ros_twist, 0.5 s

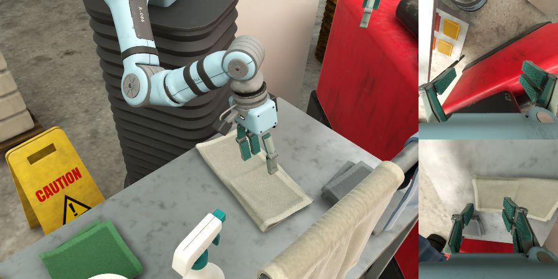R 441 -379 149, 22 0 -97, -83 53 -19, 60. L 552 212 212, 0 0 -100, 0 100 0, 120. Camera 569 -896 714, -31 65 -70, 91 42 -1

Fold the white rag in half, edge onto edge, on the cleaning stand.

finished: true
